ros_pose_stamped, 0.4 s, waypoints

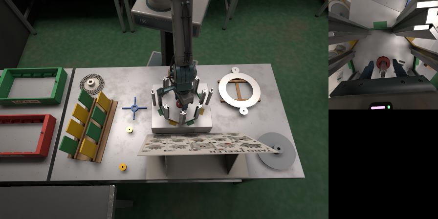R 523 227 83, 0 1 -100, -75 -66 0, 54. Base. Camera 917 293 848, -40 -15 -90, -30 95 -3
pose: {position: {x: 0.5226, y: 0.2269, z: 0.0828}, orientation: {x: -0.912, y: 0.410, z: 0.002, w: 0.003}}
gripper: {position: 0.0545}
base: {forward: 0.0000, left: 0.0000, turn_left: 0.000}

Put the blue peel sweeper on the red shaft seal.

pose: {position: {x: 0.5269, y: 0.2059, z: 0.1945}, orientation: {x: -0.920, y: 0.392, z: 0.005, w: 0.003}}
